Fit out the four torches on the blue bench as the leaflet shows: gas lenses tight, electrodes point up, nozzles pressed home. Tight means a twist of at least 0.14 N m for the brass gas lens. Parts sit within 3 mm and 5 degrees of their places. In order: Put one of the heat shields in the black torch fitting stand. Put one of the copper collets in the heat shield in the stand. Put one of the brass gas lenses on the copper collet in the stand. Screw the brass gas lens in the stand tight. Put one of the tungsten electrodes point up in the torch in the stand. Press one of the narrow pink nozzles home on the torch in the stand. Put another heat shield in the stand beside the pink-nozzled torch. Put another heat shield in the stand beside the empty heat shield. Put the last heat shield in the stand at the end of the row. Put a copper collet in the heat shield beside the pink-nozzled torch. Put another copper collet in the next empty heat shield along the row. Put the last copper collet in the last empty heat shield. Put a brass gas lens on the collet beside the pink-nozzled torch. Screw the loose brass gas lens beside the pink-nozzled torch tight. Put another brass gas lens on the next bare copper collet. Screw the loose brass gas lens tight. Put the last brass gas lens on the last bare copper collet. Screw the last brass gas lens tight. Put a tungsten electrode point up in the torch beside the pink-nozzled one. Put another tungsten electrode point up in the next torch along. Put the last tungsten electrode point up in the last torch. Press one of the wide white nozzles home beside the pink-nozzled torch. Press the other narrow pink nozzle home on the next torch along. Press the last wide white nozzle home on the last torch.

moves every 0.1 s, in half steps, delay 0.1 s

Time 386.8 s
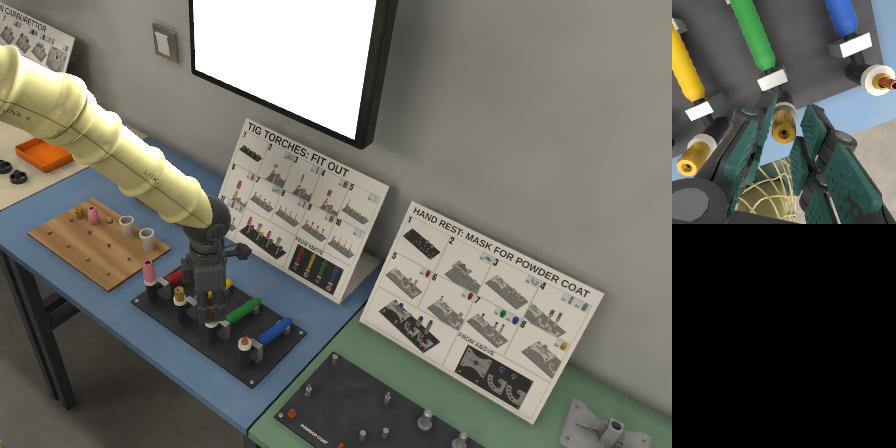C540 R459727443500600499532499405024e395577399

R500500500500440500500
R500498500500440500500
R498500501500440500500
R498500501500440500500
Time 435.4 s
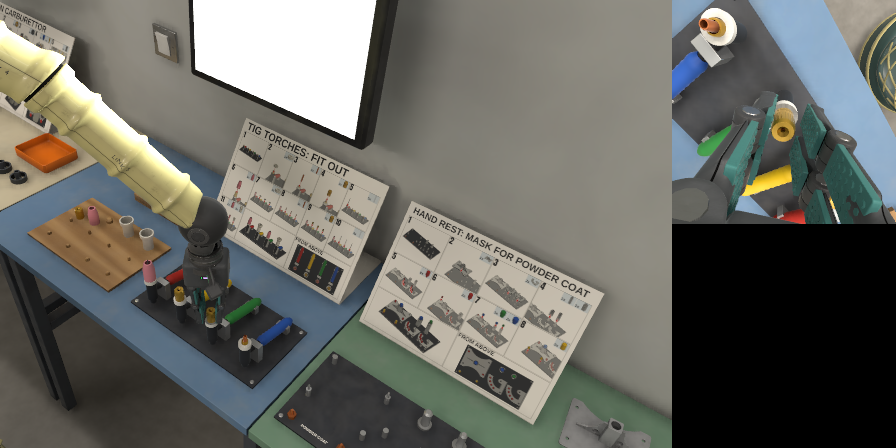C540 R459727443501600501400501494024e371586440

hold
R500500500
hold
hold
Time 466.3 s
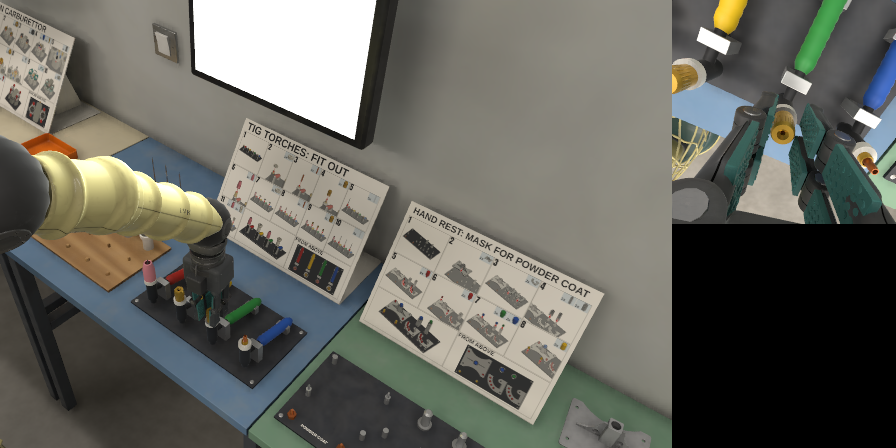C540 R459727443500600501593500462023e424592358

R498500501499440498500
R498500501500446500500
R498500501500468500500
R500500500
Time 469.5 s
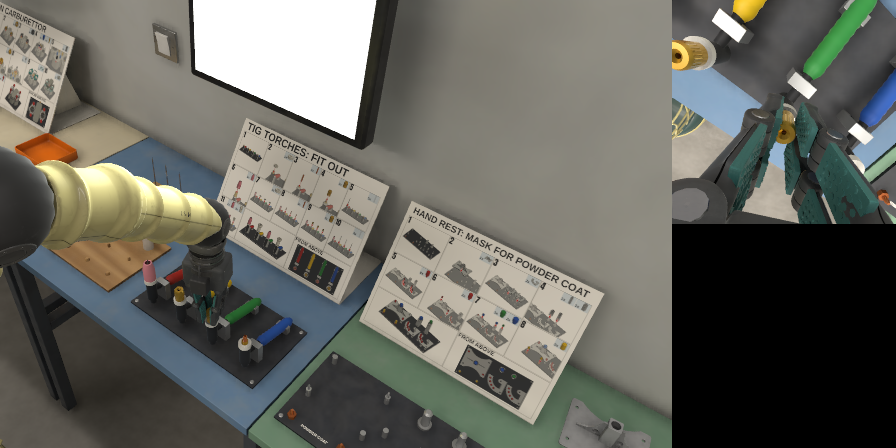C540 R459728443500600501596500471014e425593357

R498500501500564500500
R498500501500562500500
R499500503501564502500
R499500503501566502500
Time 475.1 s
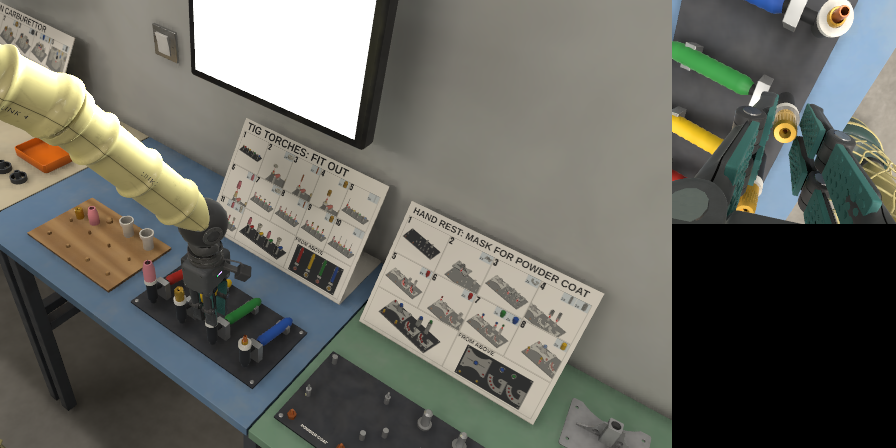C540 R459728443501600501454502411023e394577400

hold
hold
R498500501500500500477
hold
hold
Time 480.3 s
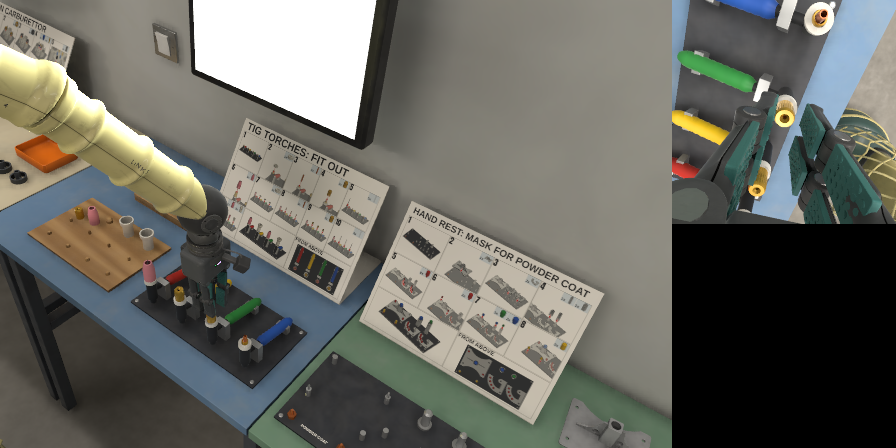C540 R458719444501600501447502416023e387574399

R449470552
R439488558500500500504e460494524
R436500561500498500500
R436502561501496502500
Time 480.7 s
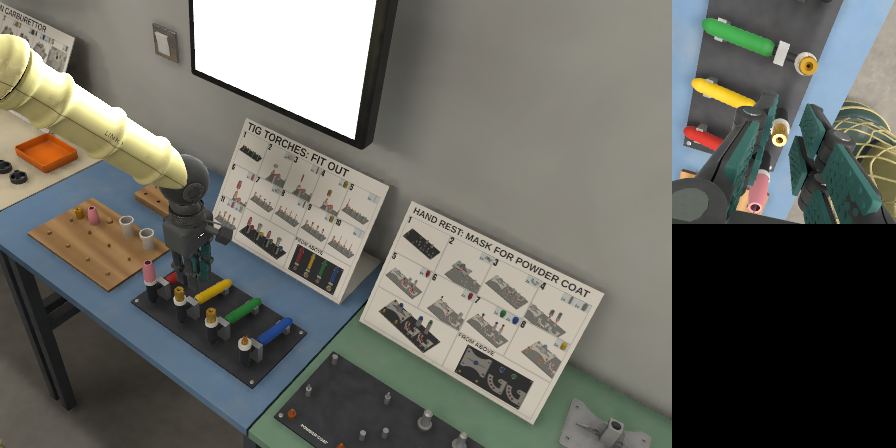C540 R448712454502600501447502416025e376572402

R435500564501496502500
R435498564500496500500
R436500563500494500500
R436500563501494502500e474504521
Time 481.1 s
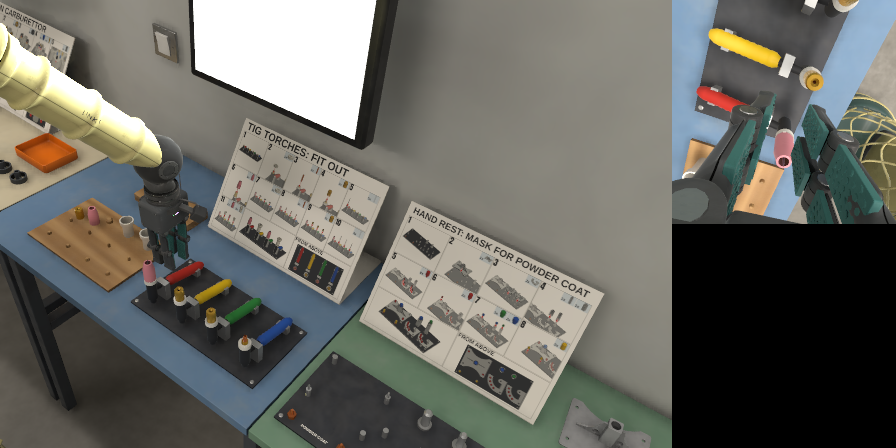C540 R434712467502600500449501414027e366572410

R436500563501494502500
R436500563
R435502564501496502500
R435504564501494502505
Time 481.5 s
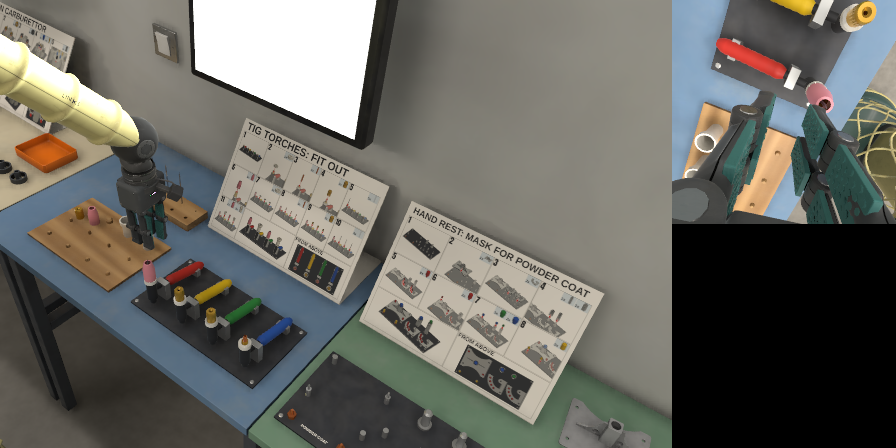C540 R420712481501600500452501412027e358573417

R436508561503494501500
R435512559503494501500
R431514561501494502500e492510524
R432512563e505508519
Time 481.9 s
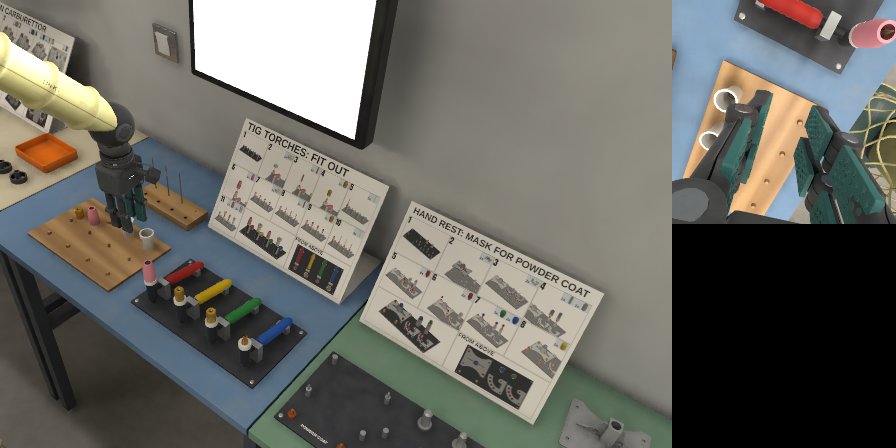C540 R405714495501600501456501410032e351575424

R436512561501496502500e515508518
R438514560500494500500e521510520
R436514561500494500503e525512520
R435512559501494502500e528512522
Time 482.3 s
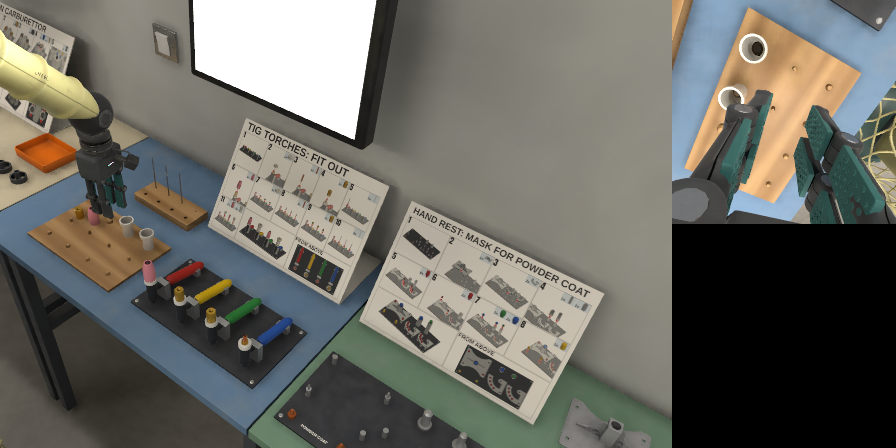C540 R391717508501600500460500408032e352577429

R434512557501496502497e520514524
R434510562503496501500e516518530
R436512561503494501500e517520534
R437514559e524522536
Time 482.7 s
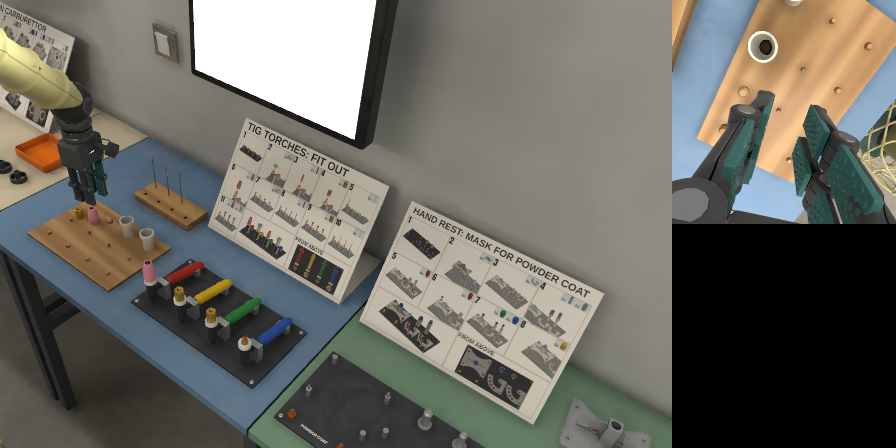C540 R376719522501600500463500407029e356581435

R439518558501498502500e520526540
R444522554e518530540
R459536537e511528541
R477548519
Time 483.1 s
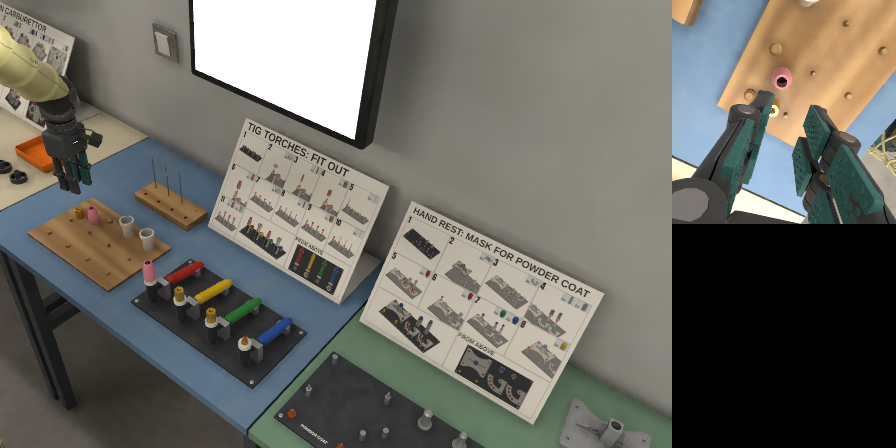C540 R363723534500600500465500406029e359587444

R492548507
R498542501
R501532497
R502522499
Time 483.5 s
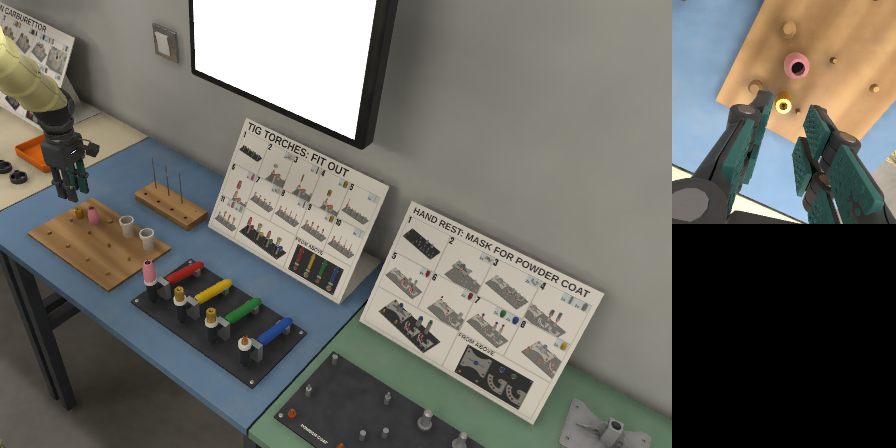C540 R360733537500600500465500406029e359592451

R500512500
hold
hold
hold
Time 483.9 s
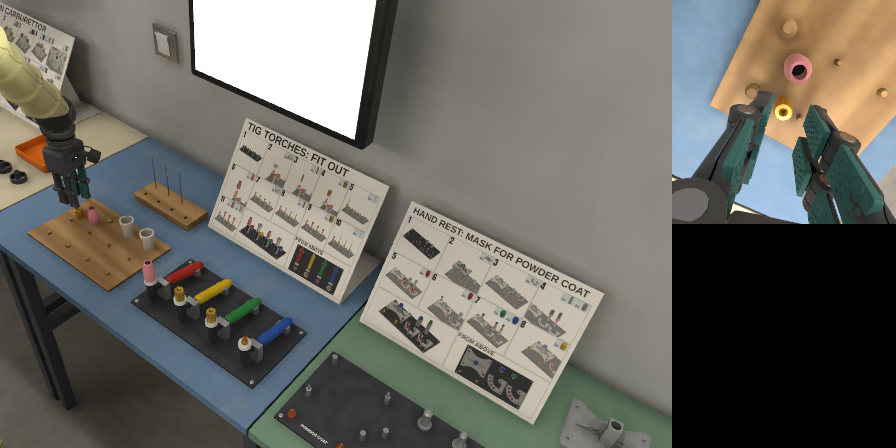C540 R360737537500600500465500406029e359593453

R500508500e506504504
R500518500
R503530501e518516514
R503536501e531520518
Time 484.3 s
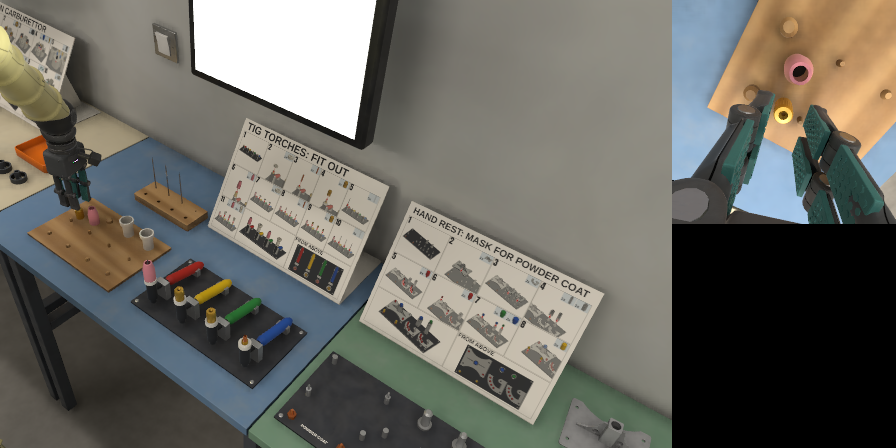C540 R360739537500600500465500406029e360594454

R502534499
R500528500e508514516
R497520499
R500514500
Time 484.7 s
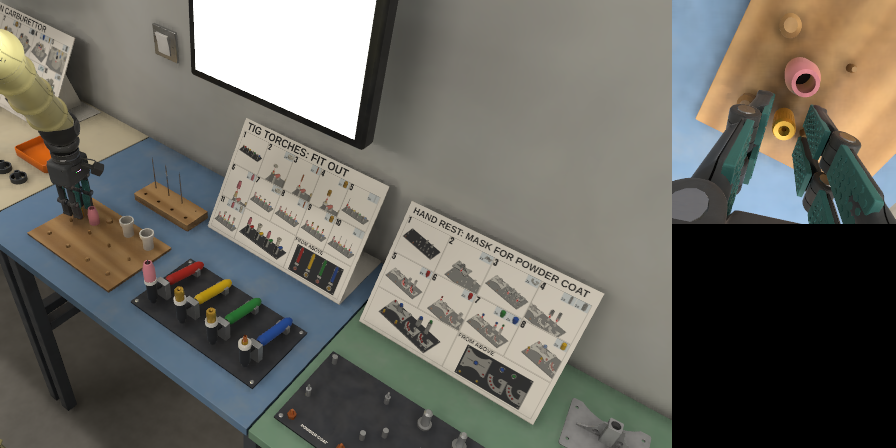C540 R360746537500600500465500406029e364598458

R500508500
R500502500
hold
R500500500500500500480
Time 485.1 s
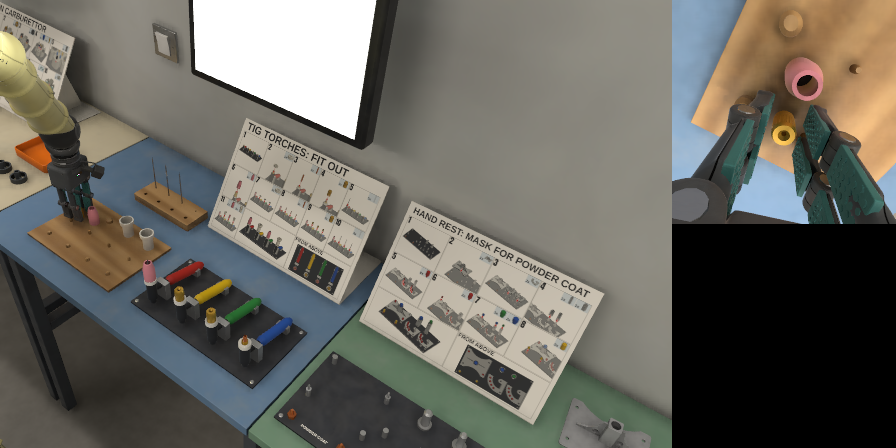C540 R360748537500600500465500406029e364599459

R500500500
hold
hold
hold
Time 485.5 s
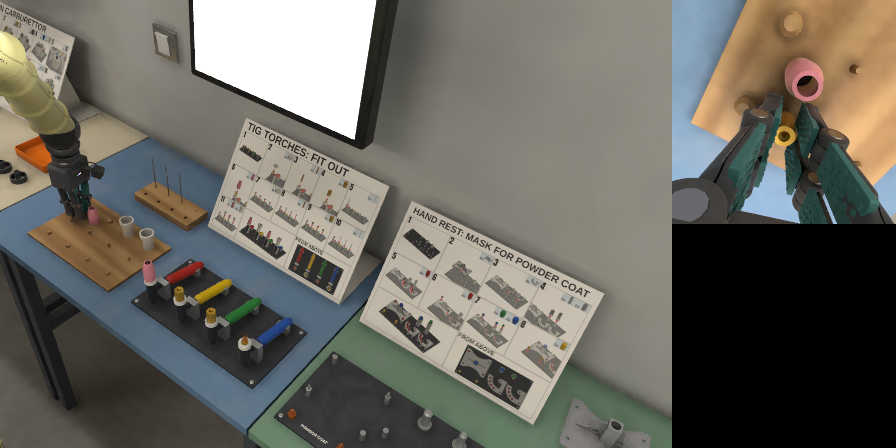C540 R360748537500600500465500406015e364599459

hold
R500486500
R500470500
R500452500
R500440500e502474467
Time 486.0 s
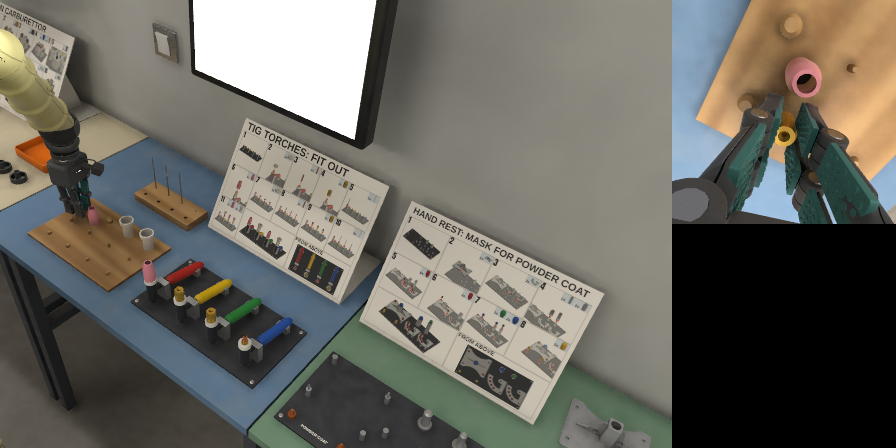C540 R360745537500600500465500406015e364597457

R503424497
R511416489500498500500e510462447
R531428469500488500500
R553448449498476501500
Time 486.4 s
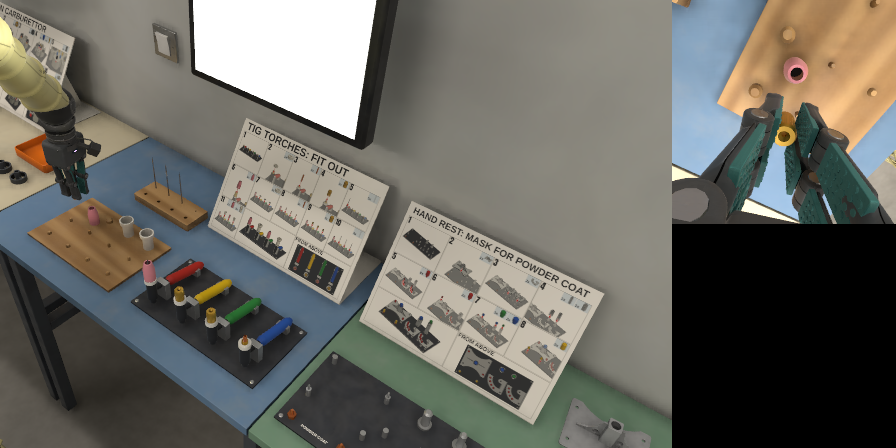C540 R361729536500600501466501406015e364590447

R569466439498470501500e572476431
R573474433499466498500
R572478431499466498500e573486429
R568478433497466499500
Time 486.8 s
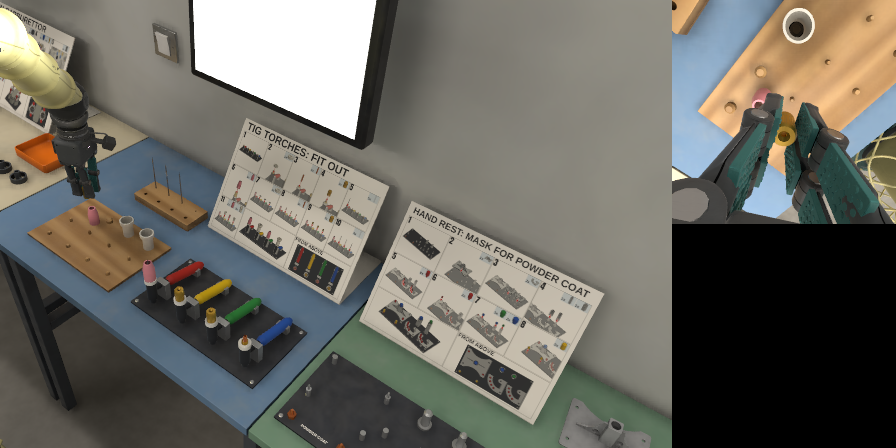C540 R375720524500600501487501401015e378584432

R572480431497466499500
R574480431498466501500e572496421
R573478433500464500500
R575478433499464498500e569506413
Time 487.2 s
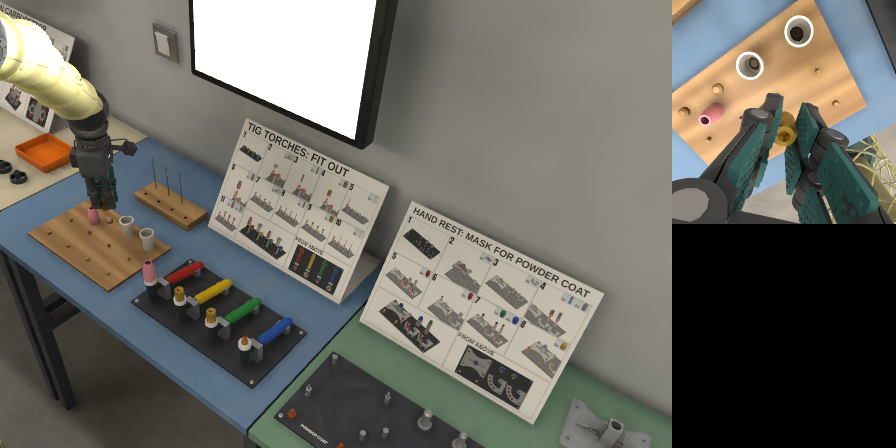C540 R391716509500600501512501401015e394582415

R575478433497466499500
R573478433497466499500
R575480433499466498500e562516410
R572484431499466498500
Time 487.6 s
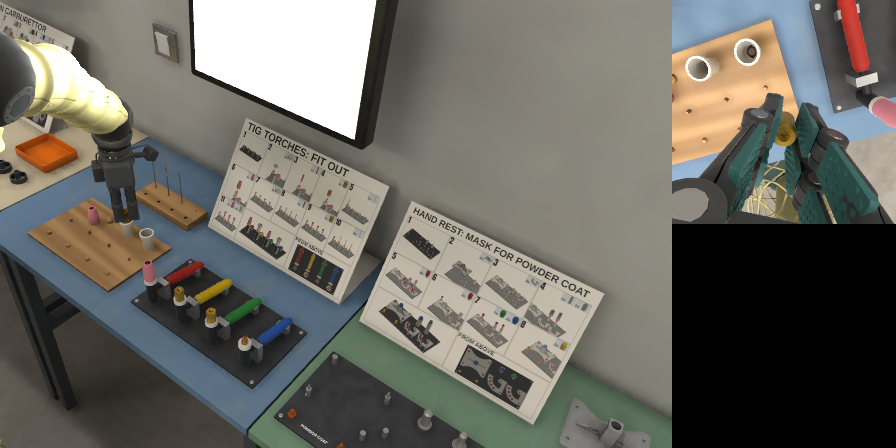C540 R407711494500600501538501408015e409584395

R574488431497466499500
R573494433497466499500e554534413
R574496435499466498500
R575498434499466498500e549542415
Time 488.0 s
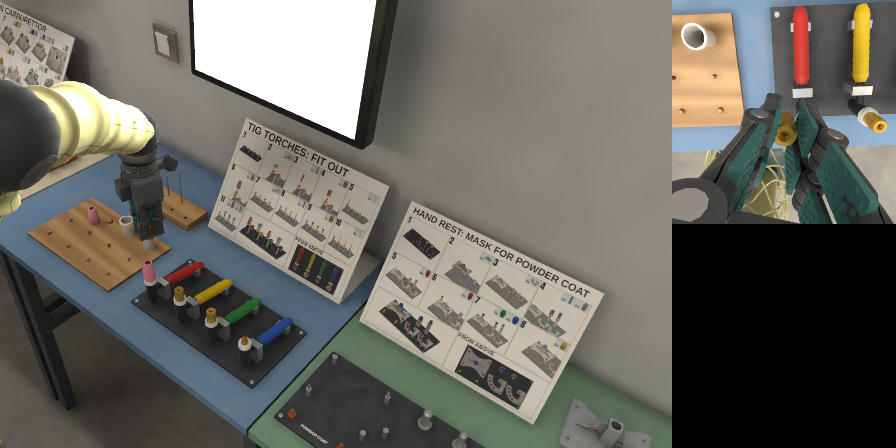C540 R423708479500600501561500421015e422590374

R575500433497466499500
R575500433497468499500
R575500433499480498500e530544418
R571498434499492498500
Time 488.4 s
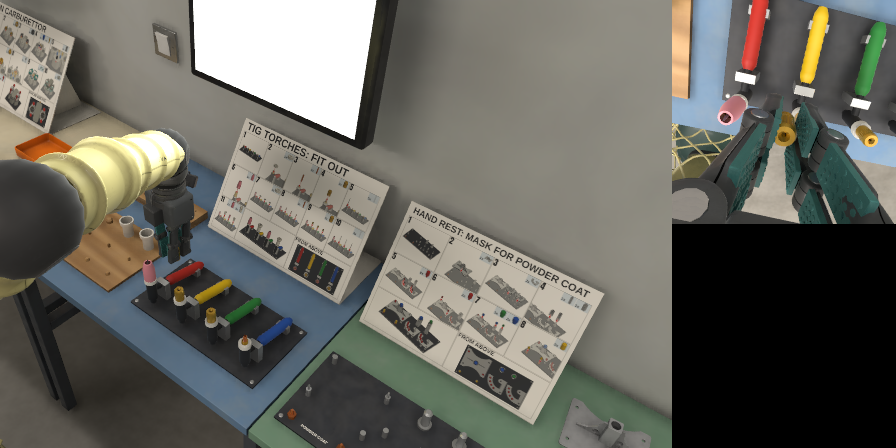C540 R440708464500600501579501439014e432600355

R558498445
R542498460497500499500e506522461
R537498469497500499500e515532460
R538498466e539568444
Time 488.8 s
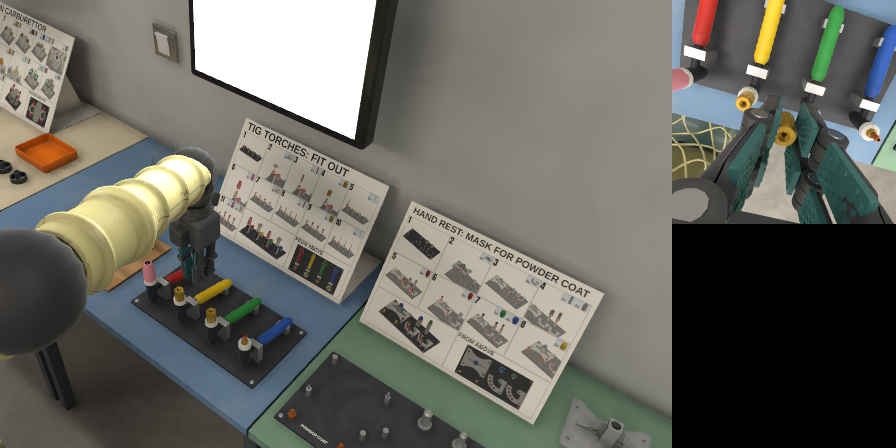C540 R453708452500600501582501442015e436607340

R541500463e558604433
R545502461e560618432
R544500464e550616440
R546500459e543620445
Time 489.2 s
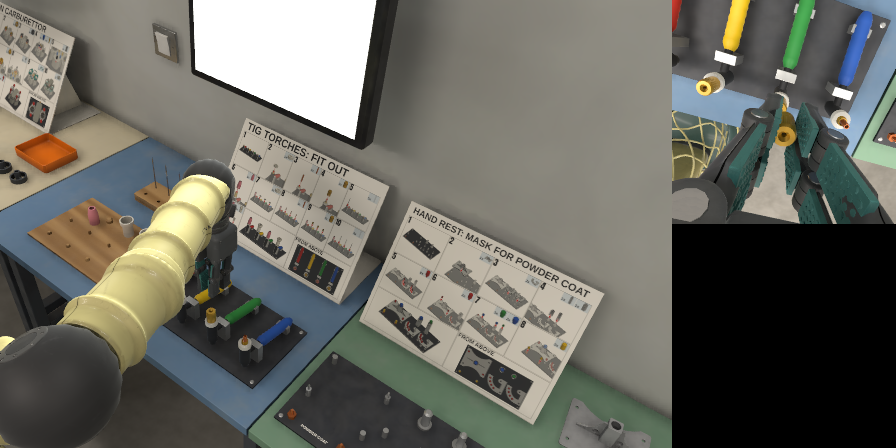C540 R462708444500600501582501442014e446627326

R555500449e537630445
R556512451e532628455
R543530462e525614471
R526542477e520592484
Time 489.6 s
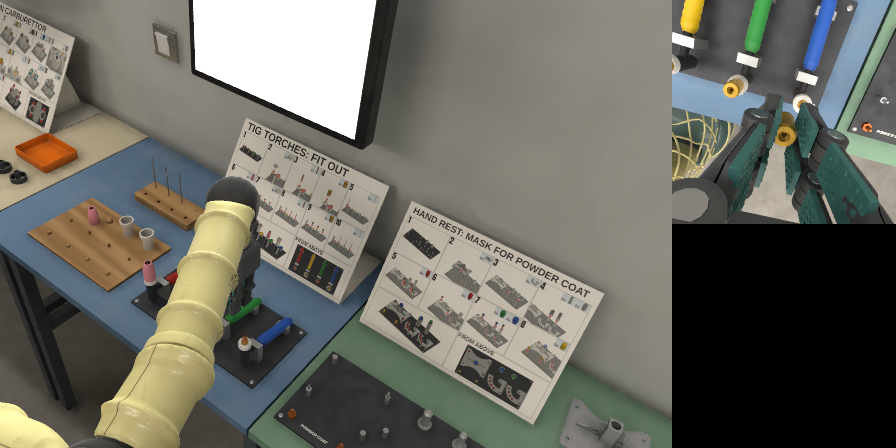C540 R474709433500600501582501442014e455655314

R508542493e513566495
R496536501
R493528505e506534498
R495514504
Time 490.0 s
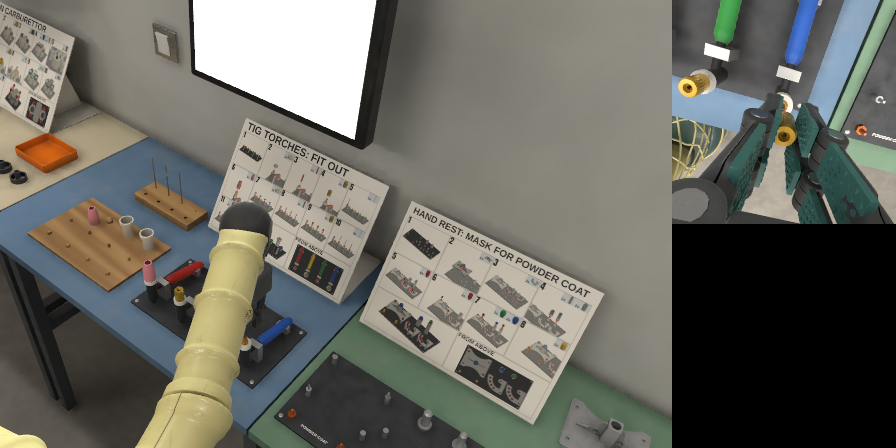C540 R478719430500600500581500442015e458670312

hold
hold
hold
hold
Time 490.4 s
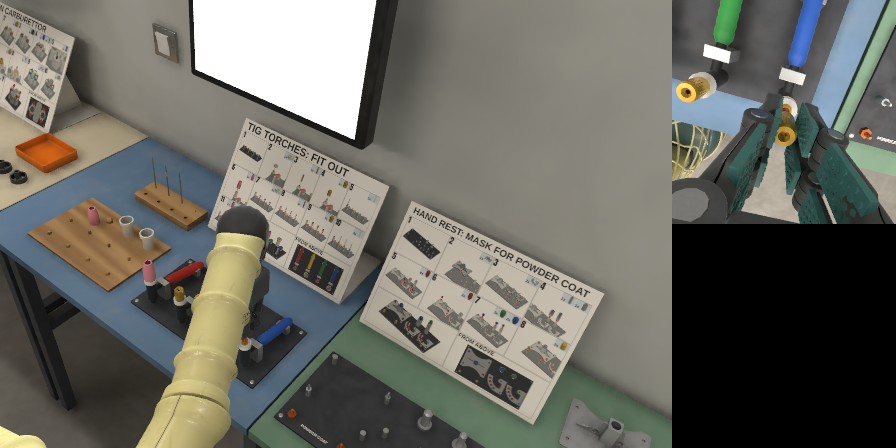C540 R477720431500600500582500442015e458672312

hold
R500500500
R498498501
hold
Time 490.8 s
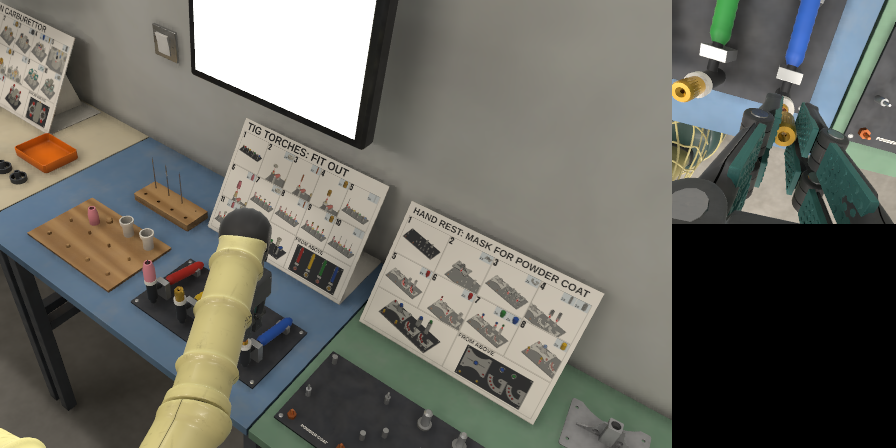C540 R478721430500600500581500442015e458673312

hold
hold
hold
R498502501
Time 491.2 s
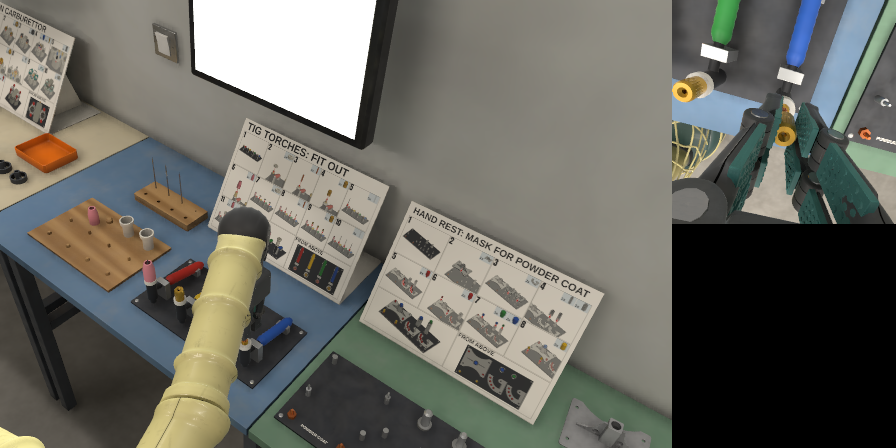C540 R477721430500600500582500442015e458673312

R496504501e503510501
R496508501
R500510500e503516501
R500508500
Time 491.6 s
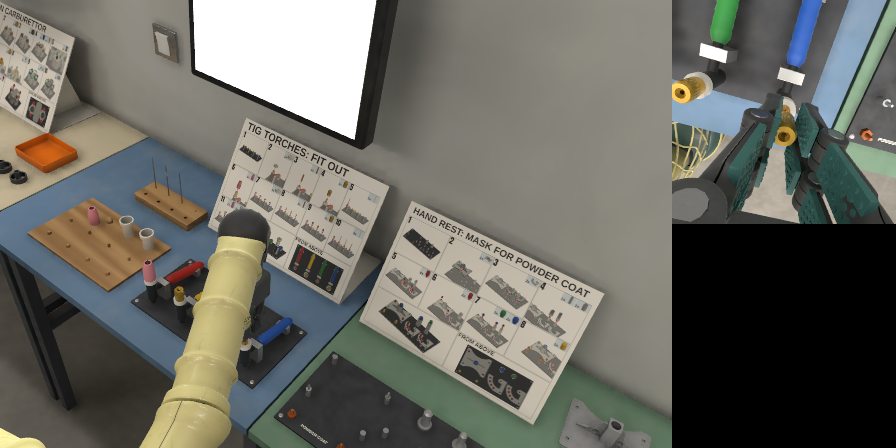C540 R477722430500600500581500442015e459675312

R498508501
R496506501e503512501
R498508501
R500508500
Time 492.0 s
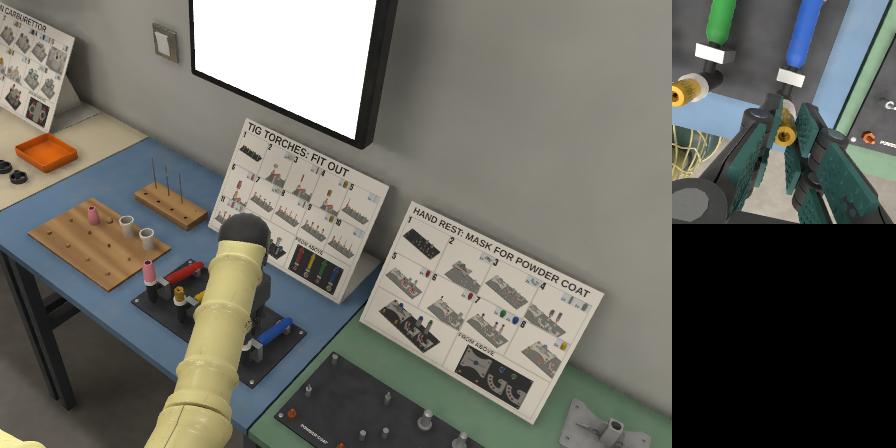C540 R477724430500600500581500442015e459678312

R500504500
R498502501
hold
R498502501
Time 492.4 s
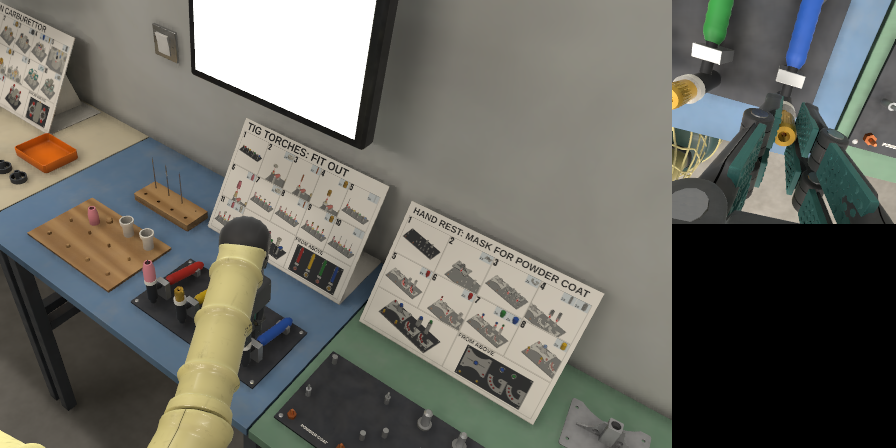C540 R477726430500600500581500442015e459679312

hold
R498502501
hold
R498502501
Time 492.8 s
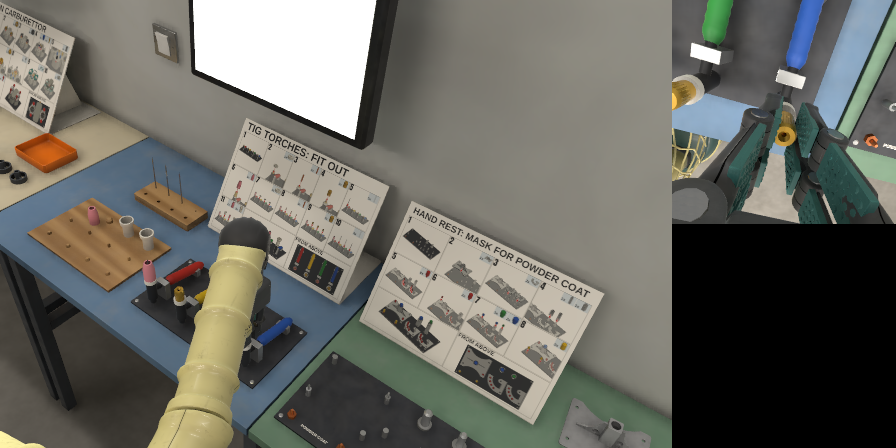C540 R477726430500600500581500442015e459679312

hold
R500502500
R498502501
R498504501
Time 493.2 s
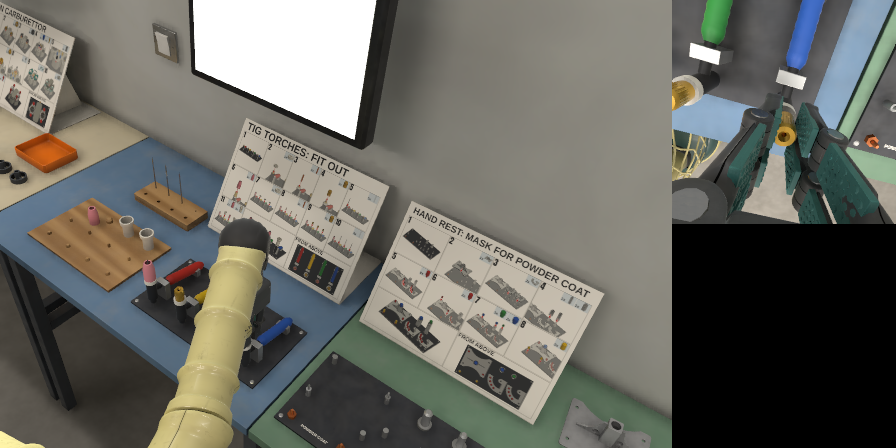C540 R477727430500600500582500442015e459679312

hold
hold
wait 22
R501498497500502500500
R501498497500514500500
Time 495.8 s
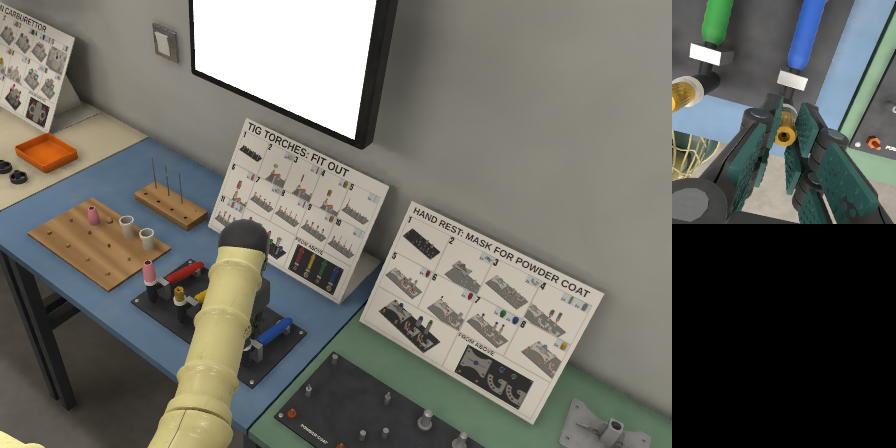C540 R477727430500600500581500442015e459679312

R502498499500526500500
R500500500500530500500
R500500500500532500500
R500500500500532500500
